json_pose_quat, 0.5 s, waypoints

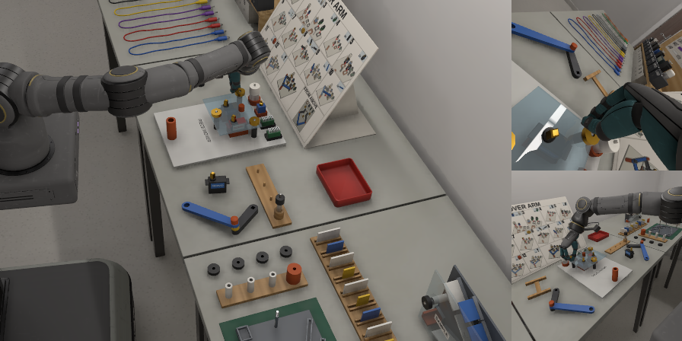R 563 182 66, 1 0 -100, -8 100 0, 0, tips 21 36 102, 17 44 105, 4 45 104. Camera 353 -1159 1134, 14 69 -71, 99 -16 4
{"arm": {"position": [0.563, 0.182, 0.066], "rotation": [0.004, -0.042, 0.999, -0.002], "gripper": 0.000, "thumb": [0.021, 0.036, 0.102], "index": [0.017, 0.044, 0.105], "middle": [0.004, 0.045, 0.104]}}

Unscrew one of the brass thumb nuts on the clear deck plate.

{"arm": {"position": [0.563, 0.181, 0.065], "rotation": [0.000, -0.039, 0.999, -0.001], "gripper": 0.043, "thumb": [0.011, 0.008, 0.104], "index": [0.017, 0.065, 0.106], "middle": [0.004, 0.065, 0.105]}}
